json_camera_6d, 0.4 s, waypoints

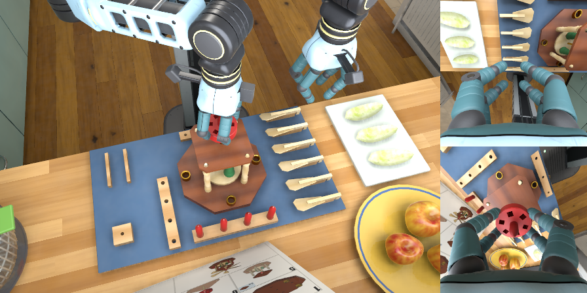R 2 -41 631, 0 51 86, 29 -83 48, 40, tips 19 -27 130, 19 28 131, -19 29 131, -19 -28 131. L 185 -113 657, 0 51 86, -97 22 -13, 20, tips 19 18 131, 19 -18 131, -19 -17 131, -19 18 131. Base. Camera 738, 0 -51 -86
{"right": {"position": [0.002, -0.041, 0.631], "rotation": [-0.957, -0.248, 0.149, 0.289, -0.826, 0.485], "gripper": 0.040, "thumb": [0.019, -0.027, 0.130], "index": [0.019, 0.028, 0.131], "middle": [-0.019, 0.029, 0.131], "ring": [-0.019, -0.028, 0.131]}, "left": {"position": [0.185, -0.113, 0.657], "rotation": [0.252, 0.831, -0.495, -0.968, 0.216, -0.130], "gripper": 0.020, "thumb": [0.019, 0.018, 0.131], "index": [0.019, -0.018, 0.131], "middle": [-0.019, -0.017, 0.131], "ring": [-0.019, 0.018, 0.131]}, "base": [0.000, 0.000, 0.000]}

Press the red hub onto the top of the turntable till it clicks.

{"right": {"position": [0.002, -0.038, 0.633], "rotation": [-0.957, -0.240, 0.162, 0.289, -0.829, 0.478], "gripper": 0.025, "thumb": [0.018, -0.006, 0.124], "index": [0.021, -0.007, 0.116], "middle": [-0.017, -0.006, 0.116], "ring": [-0.017, 0.006, 0.117]}, "left": {"position": [0.185, -0.113, 0.657], "rotation": [0.252, 0.831, -0.495, -0.968, 0.217, -0.129], "gripper": 0.020, "thumb": [0.019, 0.018, 0.131], "index": [0.019, -0.018, 0.131], "middle": [-0.019, -0.018, 0.131], "ring": [-0.019, 0.018, 0.131]}, "base": [0.000, 0.000, 0.000]}
